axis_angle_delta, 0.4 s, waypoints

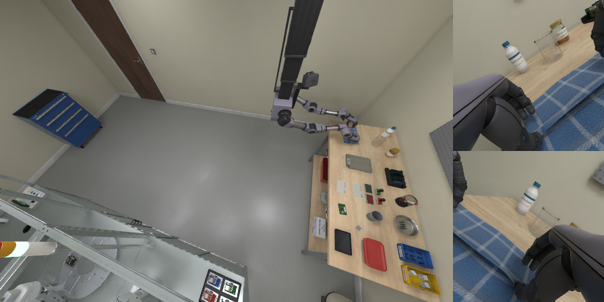R 801 -102 127, 25 11 -96, 96 11 26, 29, tips 15 25 124, 22 69 125, 5 69 125, -11 40 66, -27 38 60. L 808 96 127, 24 -13 -96, -95 16 -26, 29, tips 15 -25 124, 22 -69 125, 5 -69 125, -13 -69 122, -33 -70 109. Base. Camera -120 -1334 1594, -22 48 -85, 96 26 -11

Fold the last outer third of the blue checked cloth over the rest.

right position: 0.7 -0.6 3.6; rotation: 0.15 -0.99 0.03 1.0; gripper: 3.0; thumb: 0.0 0.0 0.0; index: 0.0 0.0 0.0; middle: 0.0 0.0 0.0; ring: 0.0 0.0 0.0; little: 0.0 0.0 0.0
left position: 0.7 0.5 3.5; rotation: -0.01 -0.93 0.36 1.2; gripper: 2.9; thumb: 0.0 0.0 0.0; index: 0.0 0.0 0.0; middle: 0.0 0.1 0.0; ring: 0.0 0.0 0.0; little: 0.0 0.0 0.0
